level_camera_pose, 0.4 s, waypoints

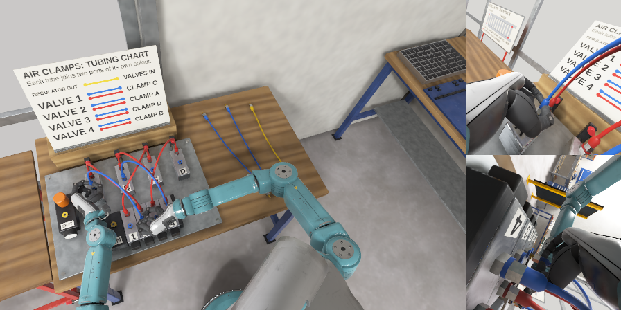R -185 1035 337, -85 39 34, -39 -4 -92, 1, tips 18 35 106, 19 56 108, 7 45 63. L -364 1041 461, 11 29 95, 99 5 -13, 1, tips 19 -35 106, 19 -58 107, 6 -45 62. Base. Camera 1125, 11 86 50, 99 -12 0
R454759334415539534461496408001t500500500i500500500m500500500 L409760365511529595599505487001t500500500i500500500m500500500 B500500500

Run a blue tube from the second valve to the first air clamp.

R453762335415540534461496408000t503519489i503482487 L409763365511529595599505487000t501481490i504519487
